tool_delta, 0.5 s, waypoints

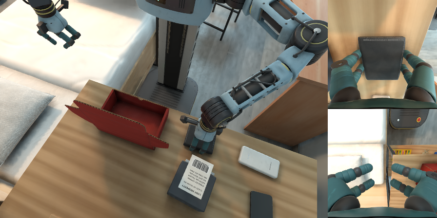R -350 534 540, 0 100 1, 93 1 -36, 32, tips 19 -25 109, 19 24 109, -19 24 109, -19 -24 109. L 164 682 230, 0 100 0, 33 0 94, 83, tips 19 49 132, 19 -50 132, -19 -50 132, -19 50 132. Base. Camera 699, 4 89 46, 100 -4 0

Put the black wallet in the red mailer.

R500500500500500500501t500500500i500500499m500500499r500500500 L506500429500500499485t500490500i500517500m500517500r500483500 B500500500
